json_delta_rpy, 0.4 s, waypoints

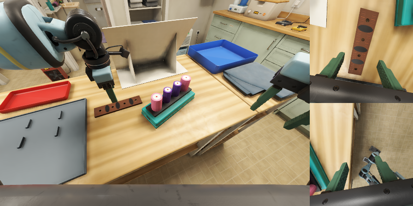R 350 -279 177, 0 0 -100, -75 -66 -1, 58. L 506 167 95, 0 0 -100, -93 -38 0, 72. Base. Head 0 51. Camera 216 0 383, 63 0 -77, 0 -100 0

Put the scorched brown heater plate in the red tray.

{"right": {"position": {"x": 0.2, "y": 0.0, "z": -0.1}}, "left": {"position": {"x": 0.8, "y": -1.3, "z": -33.1}, "grip": 0.58}}
